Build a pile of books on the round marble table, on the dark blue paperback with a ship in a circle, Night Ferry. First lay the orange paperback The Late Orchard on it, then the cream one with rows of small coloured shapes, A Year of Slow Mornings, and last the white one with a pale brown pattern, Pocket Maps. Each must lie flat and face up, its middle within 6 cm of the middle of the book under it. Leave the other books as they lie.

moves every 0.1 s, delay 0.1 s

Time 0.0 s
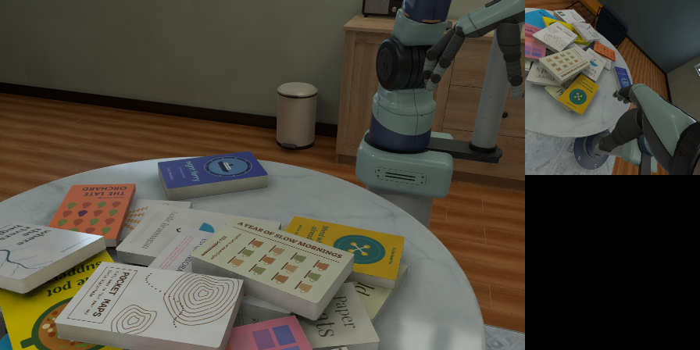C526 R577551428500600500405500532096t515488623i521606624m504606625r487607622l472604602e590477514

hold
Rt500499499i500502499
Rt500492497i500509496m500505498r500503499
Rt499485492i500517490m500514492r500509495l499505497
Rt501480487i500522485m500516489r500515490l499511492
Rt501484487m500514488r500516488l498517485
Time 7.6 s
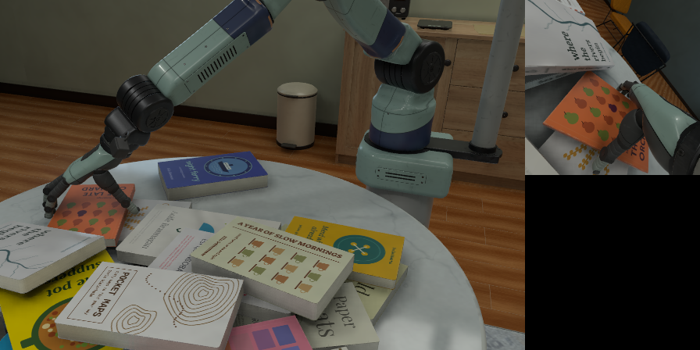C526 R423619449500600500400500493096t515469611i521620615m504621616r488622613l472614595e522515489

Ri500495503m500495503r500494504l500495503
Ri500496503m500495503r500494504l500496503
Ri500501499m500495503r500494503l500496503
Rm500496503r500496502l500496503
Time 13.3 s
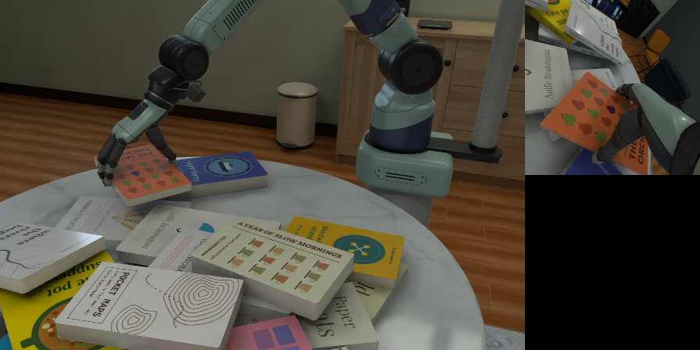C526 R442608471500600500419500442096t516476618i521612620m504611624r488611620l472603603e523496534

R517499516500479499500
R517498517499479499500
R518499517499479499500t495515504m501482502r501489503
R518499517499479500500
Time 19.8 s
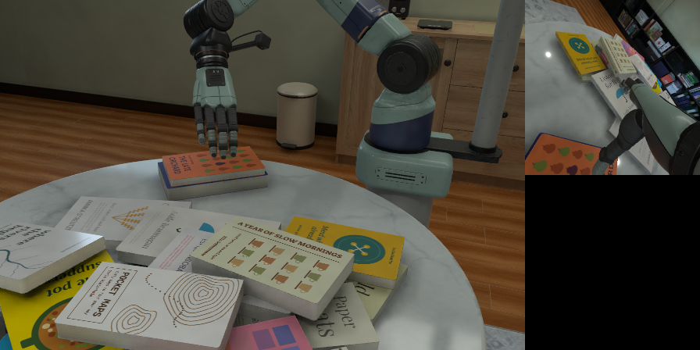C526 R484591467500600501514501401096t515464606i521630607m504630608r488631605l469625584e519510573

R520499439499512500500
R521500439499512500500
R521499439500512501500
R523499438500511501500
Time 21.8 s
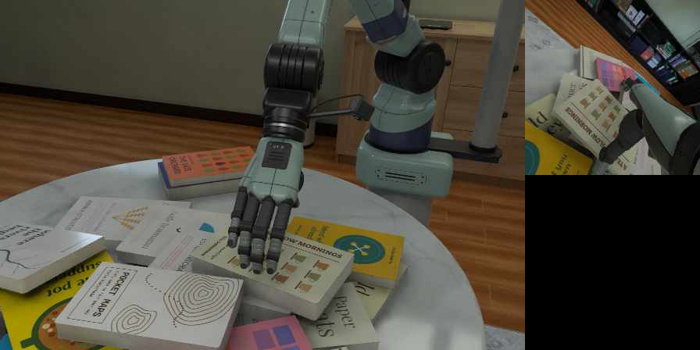C526 R508597397500600500474500403096t515464606i521630607m504630608r488631605l469625584e531497505

R500502500
R501504500
R501508499
R501511498
R501514498
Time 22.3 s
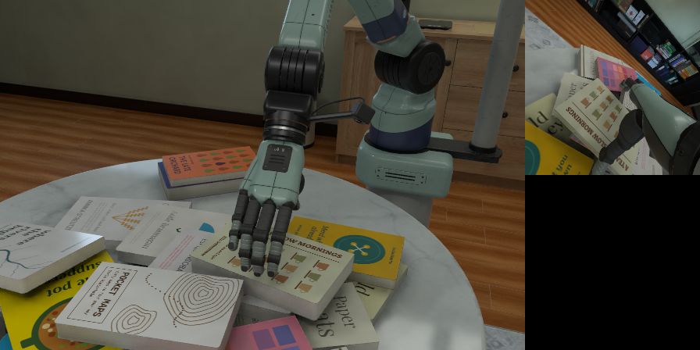C526 R508599397500600500474500403096t515464606i521630607m504630608r488631605l469625584e531498504

R501515498
R501515499
R501514499
R500511499
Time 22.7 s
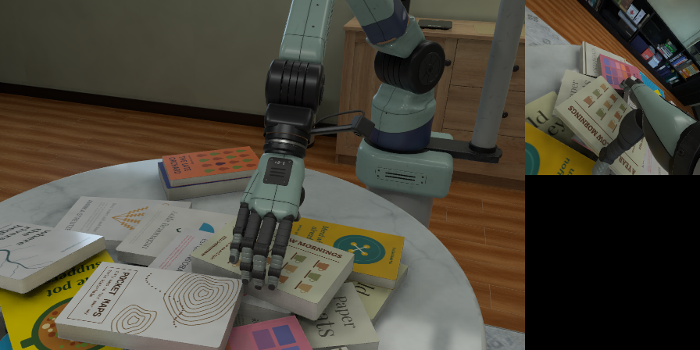C526 R508603396500600500474500403096t515464606i521630607m504630608r488631605l469625584e530499502

R500508500
R500506500
R500504500
R500503500
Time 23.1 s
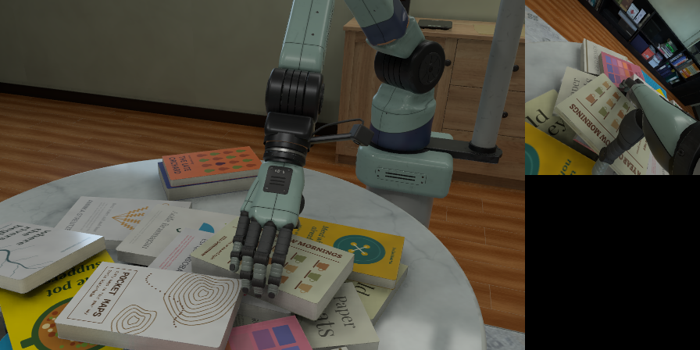C526 R509606396500600500474500403096t515464606i521630607m504630608r488631605l469625584e530500500

hold
R500501500500501500500
R500500500
hold
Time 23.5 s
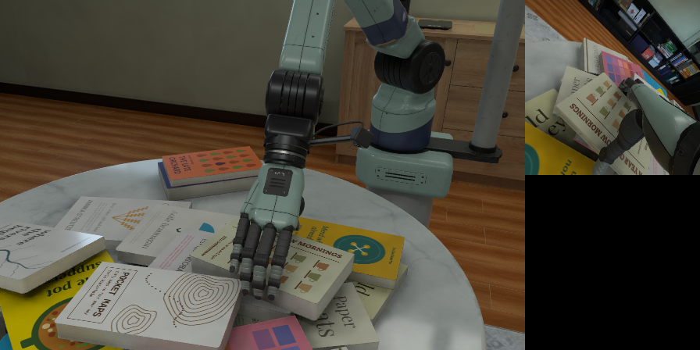C526 R508607396500600500474500404096t515464606i521630607m504630608r488631605l469625584e530500500

hold
R500500500t500505505i500495505m500495505r500494505l501496504
hold
Rm500494504r500494505
Rt500503502i500495504m500494504r500495504l500500501
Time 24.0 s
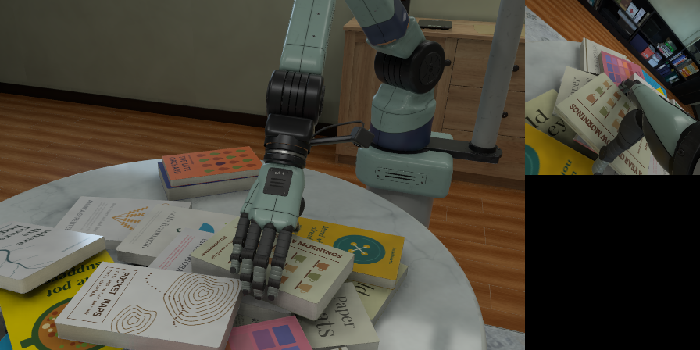C526 R508606396500600500473500404096t515468611i521625611m504626613r488626609l470621587e530500500

Rt500502502i500495504m500495504r500495504
Rt500503502i500495504m500496504r500495504l501499502
Rt500503502i500500499m500495504r500495504l501496504
Rt500503502i500501499m500494504r500494504l501496505
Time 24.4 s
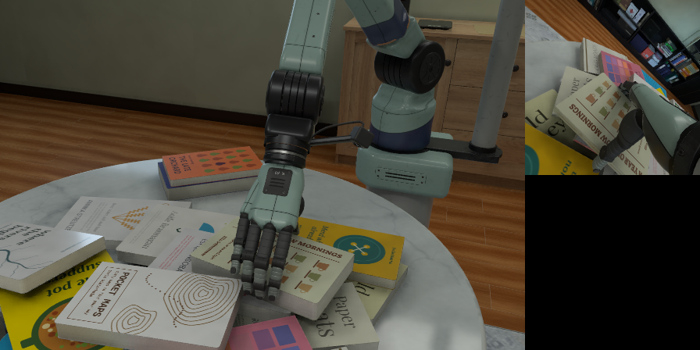C526 R508606396500600500473500404096t515471613i521622614m504620617r488620614l471621589e530500500

Rt500503502m500494504r500494504l501496504
Rm500499500r500494503l501496504
Rt500507504i500494503m500496501r499500500l500495504
Rt501518507i499489505m500492501l500496503
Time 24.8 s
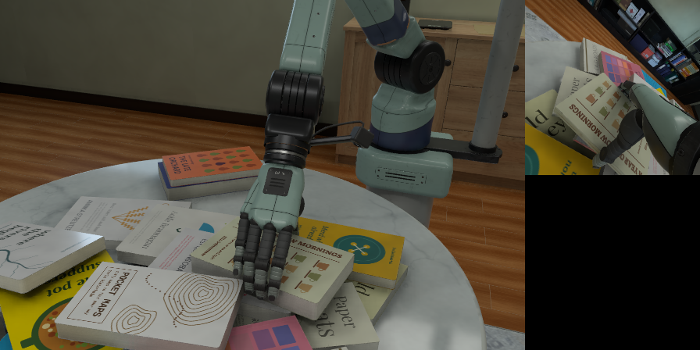C526 R508606396500600500473500404096t515474615i521622613m504617620r488613618l472614595e530500500

Rt501528509i499485506m500489502r500501499
Rm500489502r500498501
Rt500528508i500483507m500486503r500495502l500498502
hold
Rt499527507i501483507m500485503r500496501
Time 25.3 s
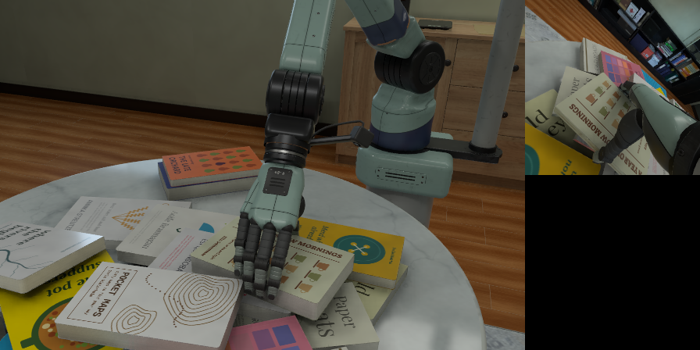C526 R508606396500600500473500404096t516478618i520620614m504616620r487612618l472611598e530500500

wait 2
R500500500
R501499500
R501497501
R501496502t498527507m500486503
R501494502
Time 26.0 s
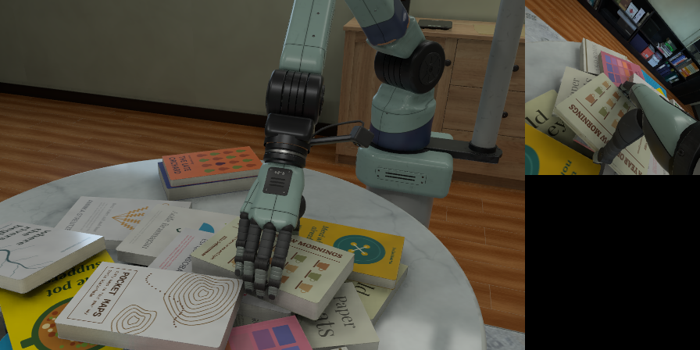C526 R509606396500600500473500404096t515478617i521620615m504615620r487612618l472609599e530500500

R501492503
R502490503
R502489504
R502486505e500495510
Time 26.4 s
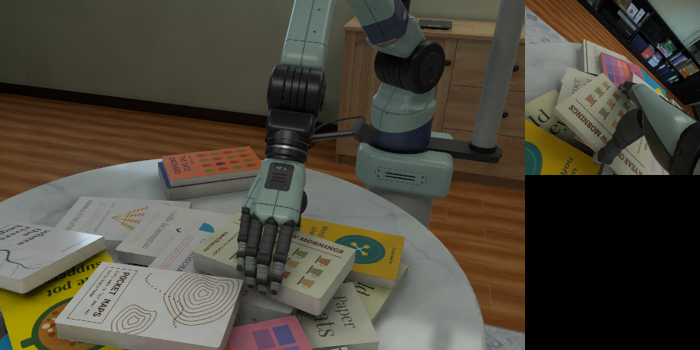C526 R509604397500600500473500404096t515478617i521620615m504615621r487612618l472609599e531498502

R502485505
R501485506t498526507
R501487506
R500489505
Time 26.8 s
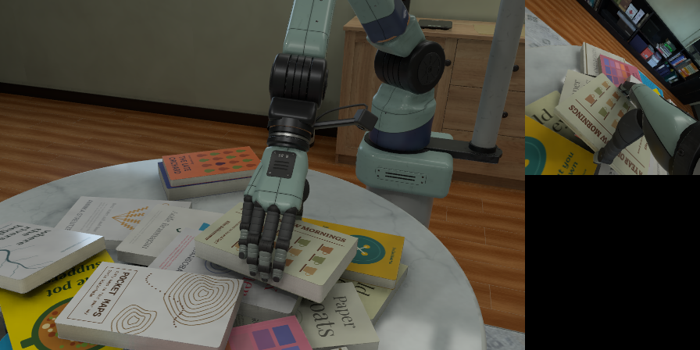C526 R510601398500600500473500404096t515478617i521619615m504615621r487612618l472609599e531497505

R501491504
hold
Rt499525507i501485506m500486503r500496502
hold
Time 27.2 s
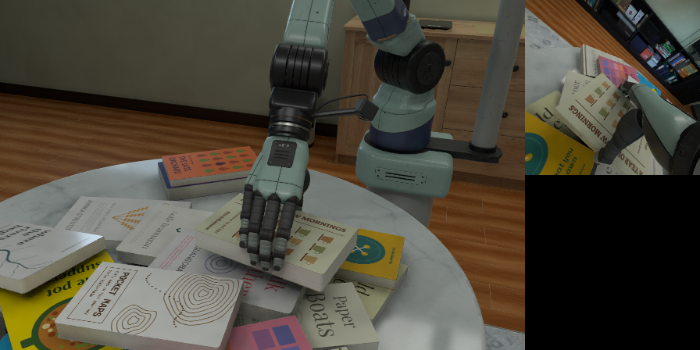C526 R510598400500600500473500404096t514478617i521619615m504615621r487611618l472609599e532496507

hold
R499499502500499500500r500495502
R498499504
R497499508500498500500
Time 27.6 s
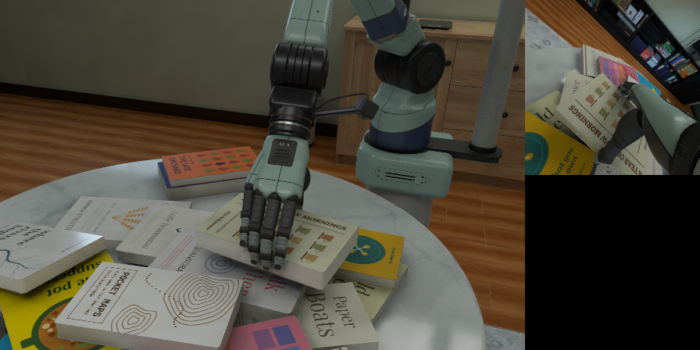C526 R510598400500600500474500404096t514477617i521619615m504615621r487611619l472609599e531496508

R496499511500497501500t499525507r500497501
R495498515500496501500
R494498519500495500500
R493499524500495500500
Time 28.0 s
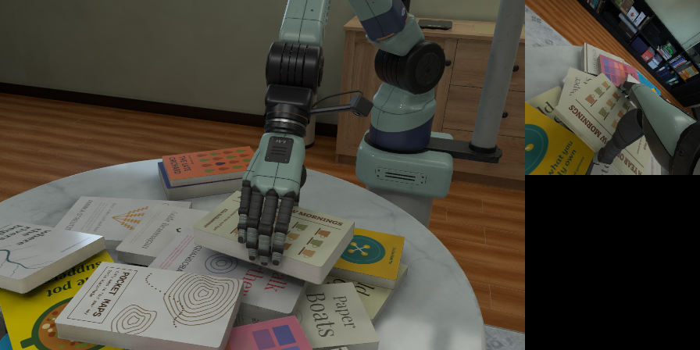C526 R509598403500600500476500403096t515477617i521619615m505615621r487611619l472609599e530496510

R492499528500494500500
R491500532500493500500
R489500536500491500500
R488500538500490500500
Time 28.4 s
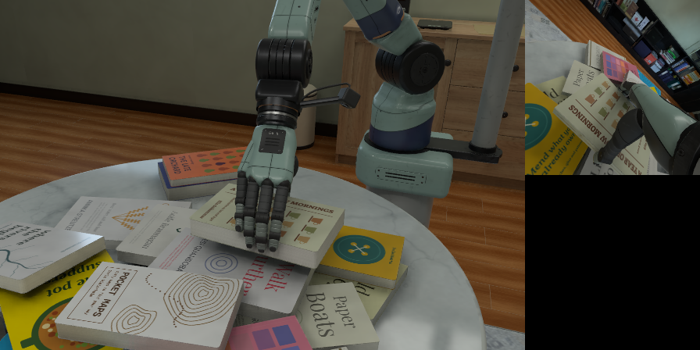C526 R506598411500600500482500402096t515477617i521619615m505615621r487611619l472609599e526496519

R487499539500490500500t499524506r500496501
R487499539500490500500
R487500539500490499500
R487500539500490499500r500495502
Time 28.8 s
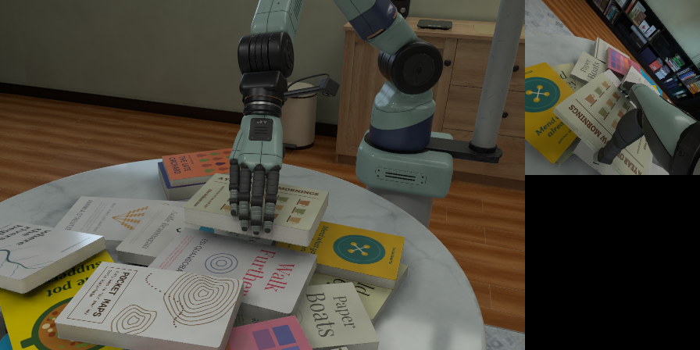C526 R502598425500600500494500400096t515478617i521619615m505615621r487611619l472609599e518501537

R487500540500490499500
R487499540500491500500
R487500541501491500500t498522506r500496501
R488500541501491500500
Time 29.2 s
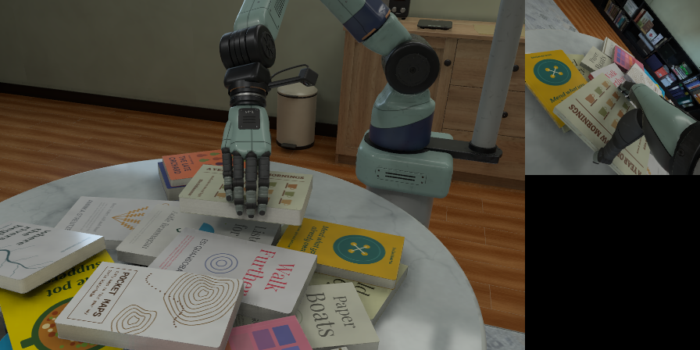C526 R498598436500600499504499400096t515478617i521620615m505615621r487611620l472609599e515505548

R487499542501490500500
R487499541500490500500
R486499541500490500500m499485502r500495502
R486499539500490500500
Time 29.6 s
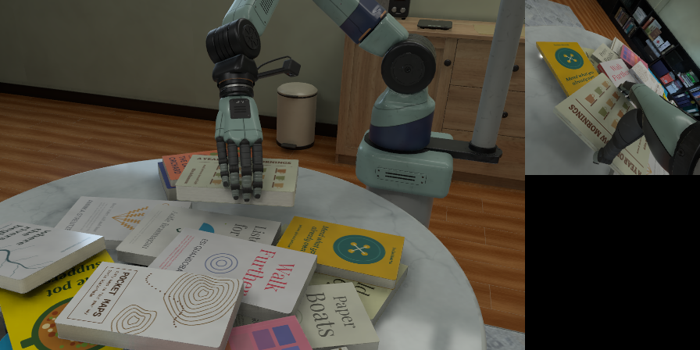C526 R494598450500600500515500401096t515478617i521620615m505615621r487611619l472609599e513510561

R486499539500490500500
R487498539500490500500i501484506m499485503r501497501e500521534
R487499540500490500500
R487499540500490500500
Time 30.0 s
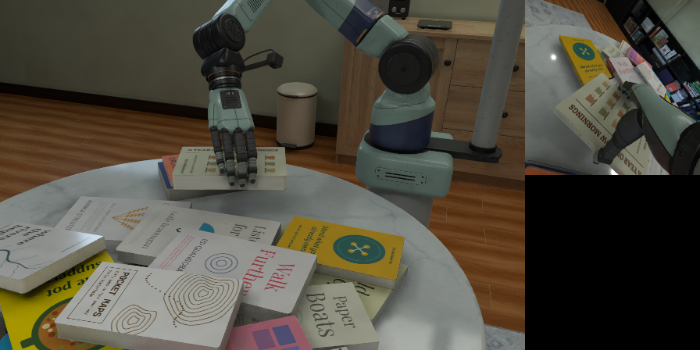C526 R490598464500600500527500404096t515478617i521619615m504615621r487611620l472609599e513519575

R486500539500490500500t497521506
R486500538501491500500
R486500537501491500500
R487500536501491500500
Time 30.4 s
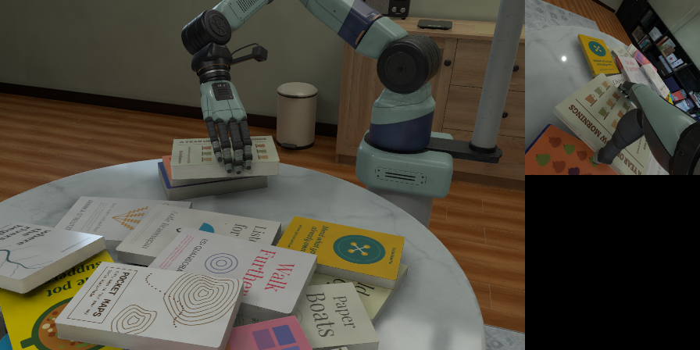C526 R486598475500600500536499407096t515478617i521619615m504615622r488611620l472609599e514523582

R488500535500492499500
R489499533500492499500
R490498531500493500500
R491498529500493500500
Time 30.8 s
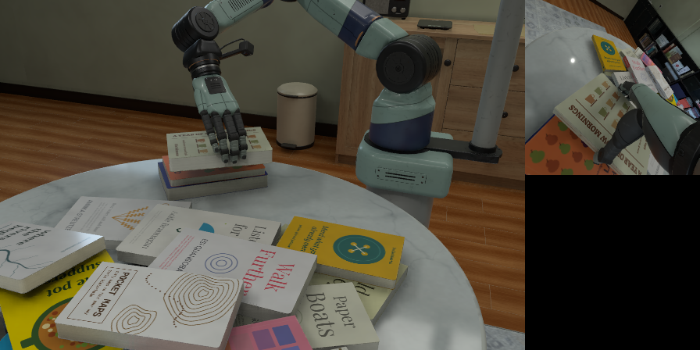C526 R482599486501600500545499411096t515477617i521619615m504615622r488611620l472609599e516527588

R491500528500493500500
R491502525500494500500
R493504521501495500500
R495507515501497500500
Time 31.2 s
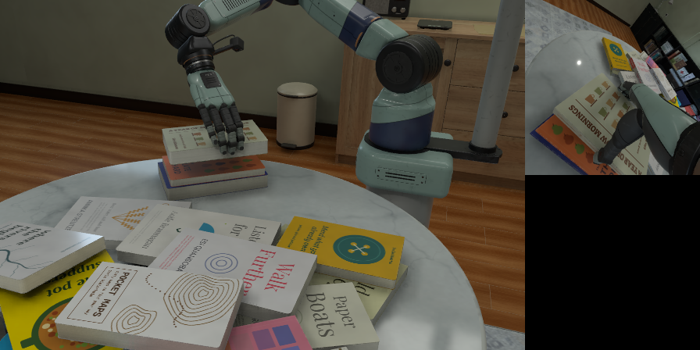C526 R479599495501600500552499414096t515477617i521619615m504615622r488611620l472609599e518530592

R497510511500498500500t498520506r500496501
R499513507
R499515505
R500515502e497510503
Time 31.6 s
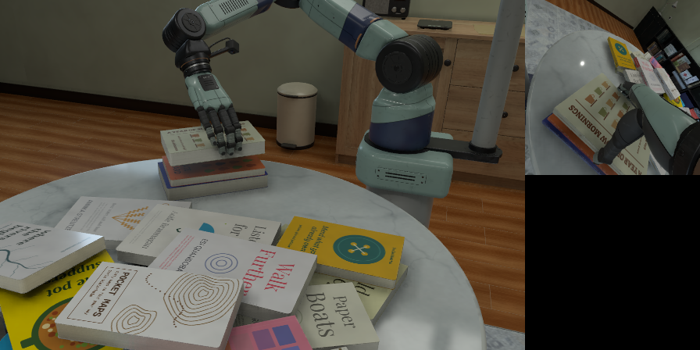C526 R478602500501600500554499416096t515477617i521619615m504614622r487611620l472609599e518532594

R500514502r500495502
R500512501
R500510501
R500508501r500498501
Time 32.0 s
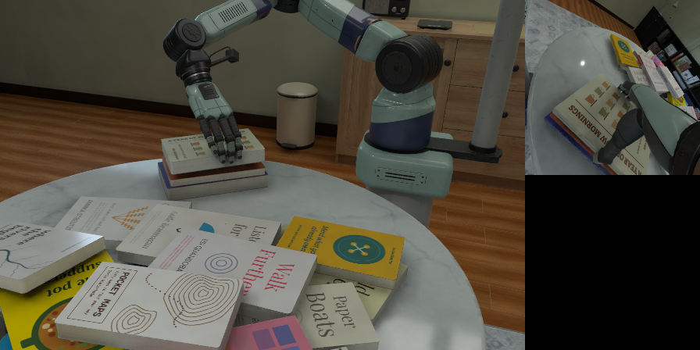C526 R478607501501600500554499416096t515477617i521619615m504614622r487611620l472609599e517535595

R500506501
R500504501
R500503501
hold
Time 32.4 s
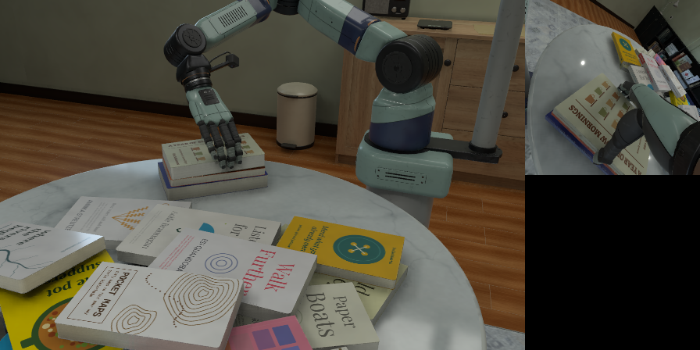C526 R478610501501600500554499416096t515477617i521619615m504614622r487611620l472609599e516536595

R500500500
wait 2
R500500500t500511504i500492503m499493501r500498500
Rt499500500i500500501m500500501r500500501
Rt500498499i500502499m500502499r500502499l500502498
R500500500t504495497i500503497m500503497r500504497l500504497
